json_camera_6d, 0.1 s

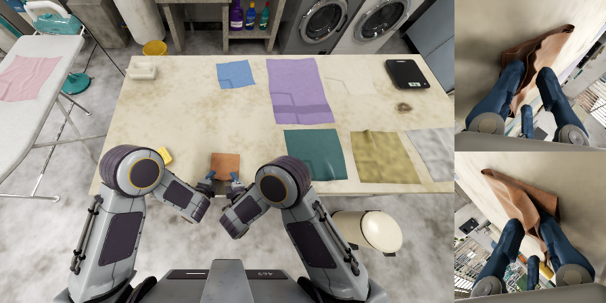R 24 110 631, -20 -48 85, -5 87 48, 14. L -62 104 633, 28 -45 85, 5 -87 -48, 14. Base. Head 0 69. Camera 1479, 0 -36 -93
{"right": {"position": [0.024, 0.110, 0.631], "rotation": [0.979, -0.053, 0.196, -0.049, 0.873, 0.485], "gripper": 0.014}, "left": {"position": [-0.062, 0.104, 0.633], "rotation": [-0.959, -0.173, 0.224, 0.045, -0.874, -0.483], "gripper": 0.014}, "base": [0.000, 0.000, 0.000], "head": [0.002, 1.200]}

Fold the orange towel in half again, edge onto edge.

{"right": {"position": [0.024, 0.118, 0.626], "rotation": [0.978, -0.054, 0.201, -0.044, 0.890, 0.454], "gripper": 0.014}, "left": {"position": [-0.063, 0.113, 0.628], "rotation": [-0.959, -0.165, 0.230, 0.045, -0.891, -0.453], "gripper": 0.014}, "base": [0.000, 0.000, 0.000], "head": [0.003, 1.200]}
